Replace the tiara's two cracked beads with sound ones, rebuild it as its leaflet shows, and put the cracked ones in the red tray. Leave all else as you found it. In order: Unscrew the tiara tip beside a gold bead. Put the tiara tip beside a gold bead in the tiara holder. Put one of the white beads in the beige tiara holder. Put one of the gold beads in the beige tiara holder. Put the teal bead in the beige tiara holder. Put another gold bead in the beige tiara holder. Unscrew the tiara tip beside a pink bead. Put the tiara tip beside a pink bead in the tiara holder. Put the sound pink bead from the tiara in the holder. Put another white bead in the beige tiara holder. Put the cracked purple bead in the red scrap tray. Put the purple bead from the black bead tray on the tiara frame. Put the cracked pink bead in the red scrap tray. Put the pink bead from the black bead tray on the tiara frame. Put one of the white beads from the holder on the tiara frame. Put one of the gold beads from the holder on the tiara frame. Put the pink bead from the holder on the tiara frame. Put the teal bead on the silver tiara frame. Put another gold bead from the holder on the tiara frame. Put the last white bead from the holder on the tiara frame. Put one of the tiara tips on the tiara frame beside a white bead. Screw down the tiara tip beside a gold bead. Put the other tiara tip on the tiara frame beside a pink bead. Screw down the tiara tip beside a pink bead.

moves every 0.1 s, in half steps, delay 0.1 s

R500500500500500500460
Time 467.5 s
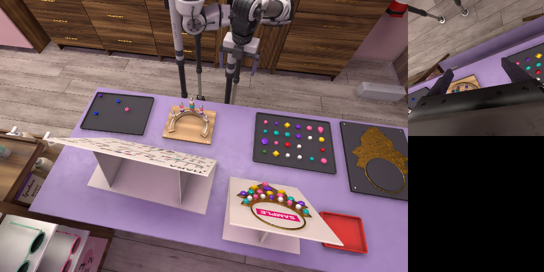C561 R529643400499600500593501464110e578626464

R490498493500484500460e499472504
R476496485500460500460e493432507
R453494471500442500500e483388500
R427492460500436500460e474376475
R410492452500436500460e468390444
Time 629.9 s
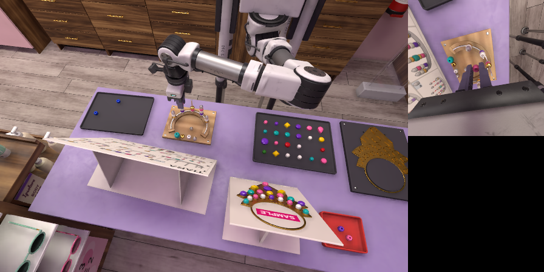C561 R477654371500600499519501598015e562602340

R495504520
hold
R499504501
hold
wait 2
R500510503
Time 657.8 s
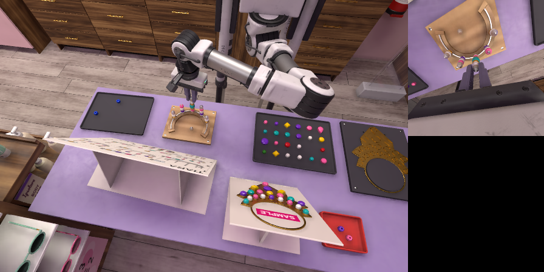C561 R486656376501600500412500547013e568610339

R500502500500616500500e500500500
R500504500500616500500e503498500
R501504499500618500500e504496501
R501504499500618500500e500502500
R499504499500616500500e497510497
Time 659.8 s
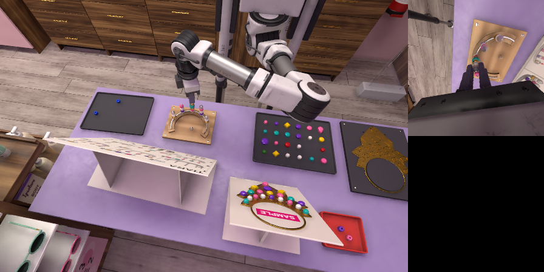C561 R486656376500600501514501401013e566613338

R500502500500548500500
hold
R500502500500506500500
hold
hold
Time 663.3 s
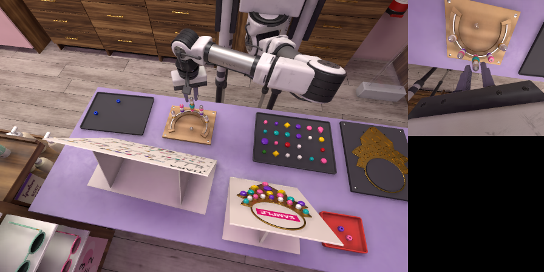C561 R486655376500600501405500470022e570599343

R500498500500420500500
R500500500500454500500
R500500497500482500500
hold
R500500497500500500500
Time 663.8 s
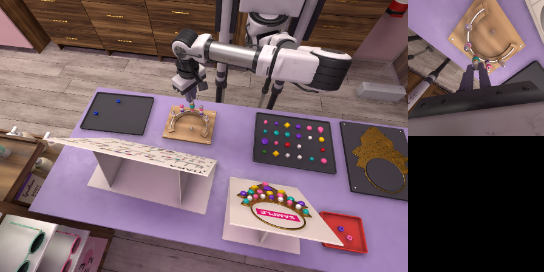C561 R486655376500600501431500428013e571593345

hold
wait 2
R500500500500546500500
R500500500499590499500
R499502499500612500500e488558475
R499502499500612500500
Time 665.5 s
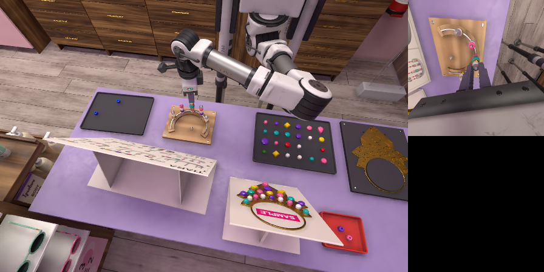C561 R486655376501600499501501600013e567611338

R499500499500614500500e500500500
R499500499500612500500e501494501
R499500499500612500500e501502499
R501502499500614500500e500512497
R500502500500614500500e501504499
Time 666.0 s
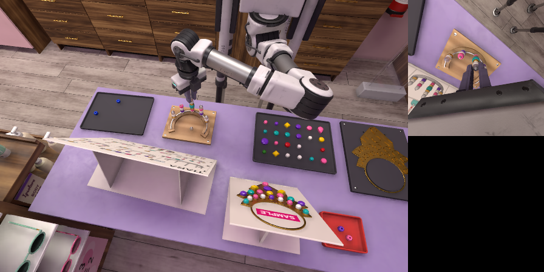C561 R486655376500600499584501554013e567611339

R500502500500614500500e500500500
R500502500500614500500e503492503
R503500500500614500500e501500501
R503500500500612500500e500494503
R501500501500612500500
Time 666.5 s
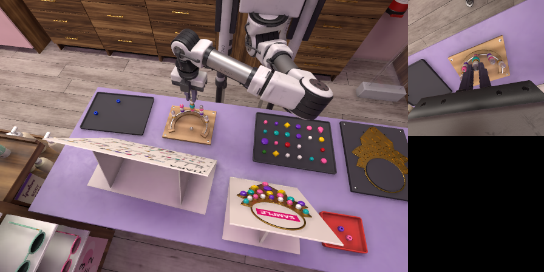C561 R486655375499600500591501458013e567611339

R500500500499614499500e501498499
R501500499500614500500e496502501
R501500499500614500500
R501500499500608500514
R501500499499580499509
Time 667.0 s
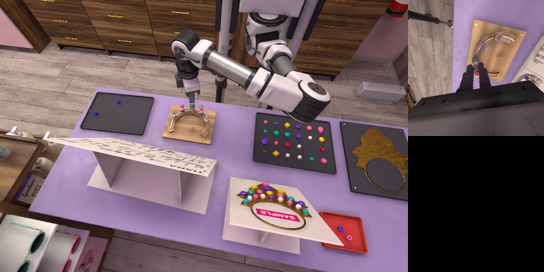C561 R486655376499600501514501401013e567614338

R501500499499546499500
R501500499500518500500
hold
R500500500500500500500
hold
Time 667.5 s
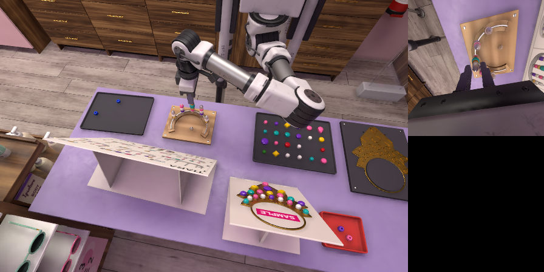C561 R486655375499600501484501401022e565618337

hold
hold
R499500501500456500500
R499500501500412500500
R499500501500388500500
R500502500500386500500
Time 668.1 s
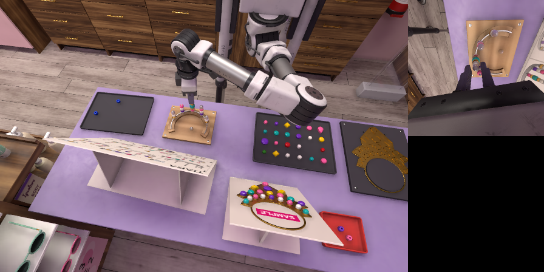C561 R486655376499600500513500401022e566615338

R500500500500386500500e516446515
R500500500500386500500
R500498500500388500500
R501500499501388501500
R500500497501386501500e507486507
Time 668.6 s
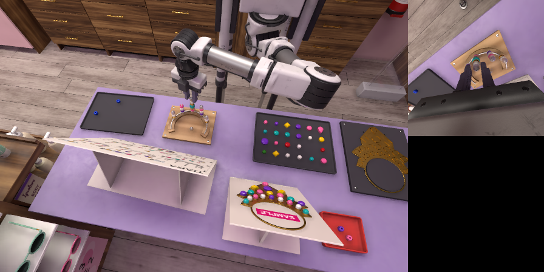C561 R486655376500600500590500457022e569602341

R500500500500386500500e503494503
R500500500500386500500e499504499
R500500500500386500500e500506497
R500500500500388500500e503504497
R499500499500388500500e500500500
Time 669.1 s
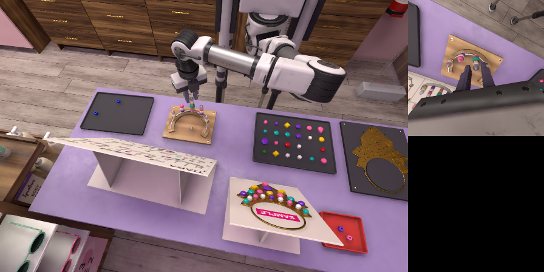C561 R486655376500600499585501553022e570600342

R499500499500386500500e501496501
R500498500500386500500e500508497
R500498500500386500500e501496501
R500500500500388500500e499504499
R500500500500386500500e503490503
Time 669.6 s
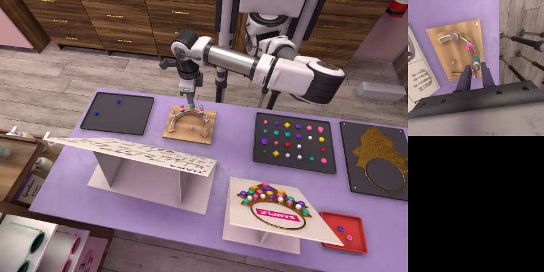C561 R486655376500600500502500600022e570600342

R500500500500386500500e500502500
R501500501500386500500e501498501
R501500501500388500500e500508497
R500500500500388500500e501496501
R499502501500388500500e497500500
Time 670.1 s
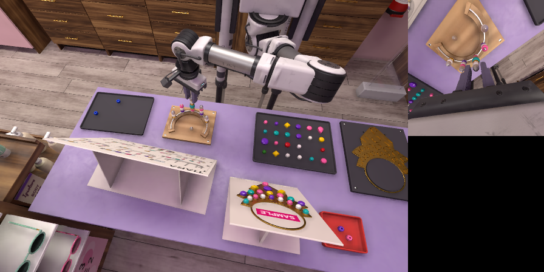C561 R486655376501600500417500556022e570599343

R499500501500386500500e497506497
R500500500500386500500e499502499
R501500499500386500500
R503500500500392500478e509458520
R501500501500420500500
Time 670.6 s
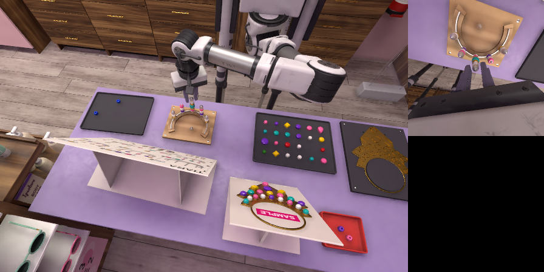C561 R486655376500600501408500460022e570598343

R500502500500454500500
R499502499500482500500
hold
R500500500500500500500
hold
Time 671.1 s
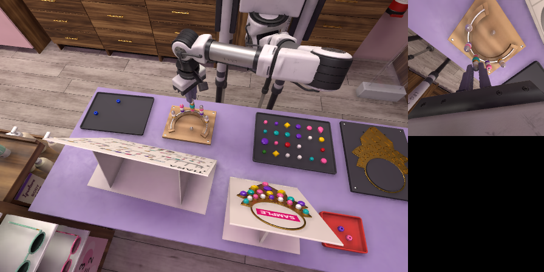C561 R486655376500600501431500428013e571592346

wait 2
R500502500500544500500
R500502500500588500500e493546479
R499502501500612500500
R499502501500614500500
R499502501500614500500e487556479
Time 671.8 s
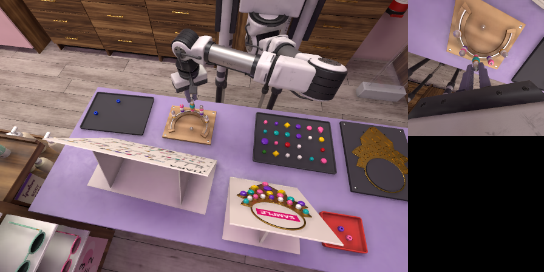C561 R486655376500600500405500469013e570599343

R500502500500614500500
R500500500500614500500
R500500500500614500500e496530490
R500500500500614500500e496516496
R500500500500614500500e500500500
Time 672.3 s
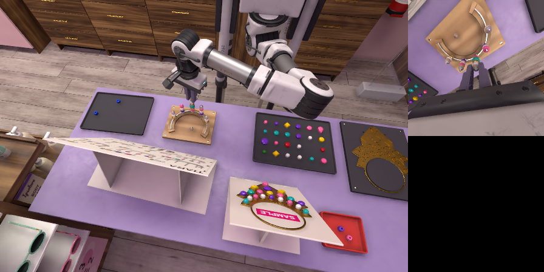C561 R486655376500600500422501563013e567611339

R500500500501614499500e500498500
R501502501501612499500e496506499
R501502501500612500500e500502500
R500502500500614500500e501504499
R500502500500614500500e501496501
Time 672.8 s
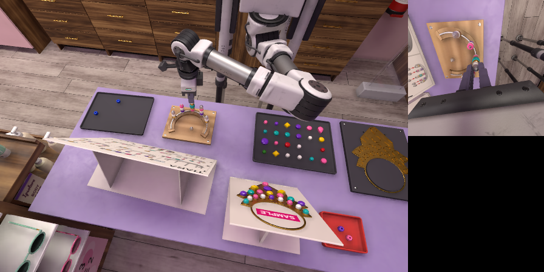C561 R486655376500600499511501599013e567612338

R500502500500614500500e500502500
R500502500500612500500e501494501
R500500500500614500500
R501500499500614500500e501498501
R501500499500614500500e500504500
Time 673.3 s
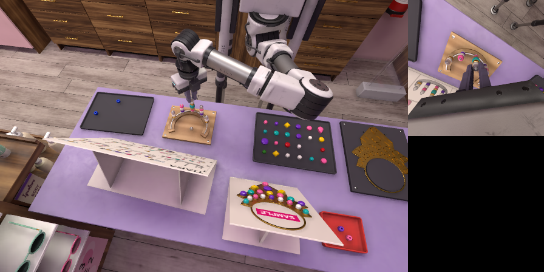C561 R486655376500600499589501545013e567612338

R501500499500612500500e504488504
R500500500500614500500e497500500
R499500499500614500500e500490503
R499500499500614500500e496504499
R499500499500612500500e497500500
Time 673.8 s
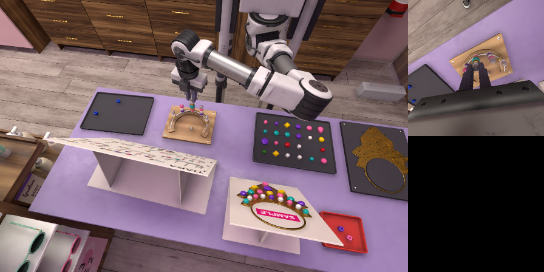C561 R486655376499600500586501449013e567611338

R499502499500612500500e499504499
R499500499499612501500
R499500499499608501514
R500500500500580500509
R500500500500546500500
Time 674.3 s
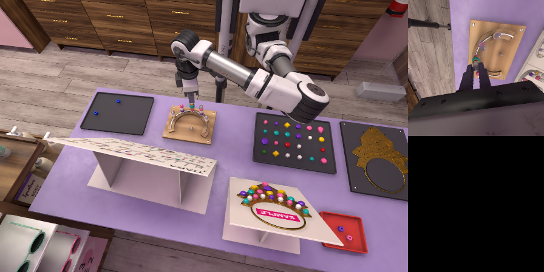C561 R486655376500600501505501400013e566615338

R500500500500520500500
hold
hold
hold
hold
R500500500500454500500
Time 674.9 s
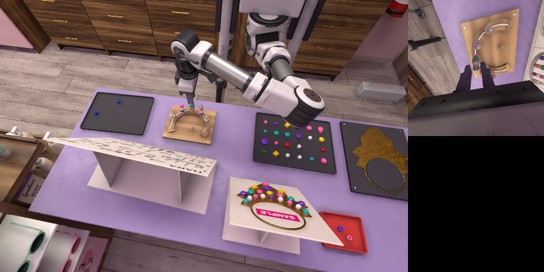C561 R486655376500600501484501401022e565618337

R500500500500410500500
R500500500500388500500
R503500500500388500500e516446515
R503500500500386500500
R501500499500386500500
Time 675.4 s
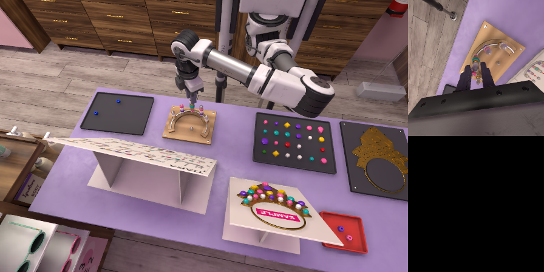C561 R486655376500600500559500419022e567609339

R499500499500388500500
R499500499500388500500e509470511
R500500500500386500500e504484507
R500500500501386501500e504500501
R500500500500386500500e503498500
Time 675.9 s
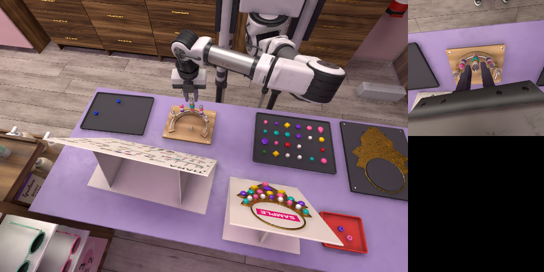C561 R486655375500600500600500506022e570600342

R500500500500388500500e499510496
R501500501500388500500e501498501
R500500500500386500500e501504499
R500500500500386500500e501490504
R499500501500386500500e501502499
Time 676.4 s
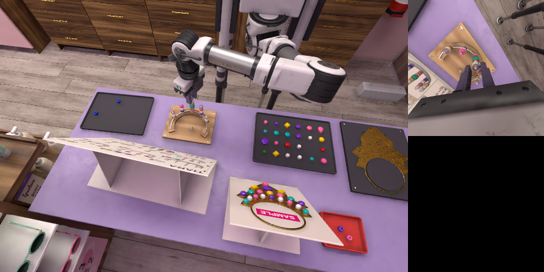C561 R486655376500600500549500587022e570600342

R500498500500386500500e503500500
R500500500500388500500e500508497
R501500499500388500500e500496503
R500500500500386500500e500500500
R500500500500386500500e499492504
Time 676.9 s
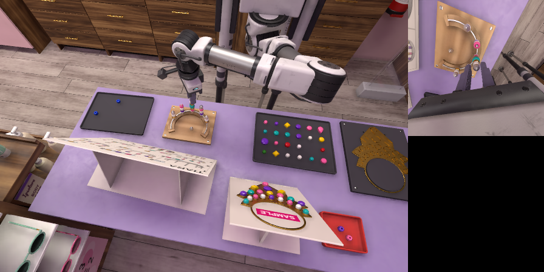C561 R486655376500600500454500589022e570600342

R500500500500386500500e497502500
R500500500500386500500e496506499
R499500499500388500500e499502499
R499500499500388500500e497500500
R500500500500386500500e500494503
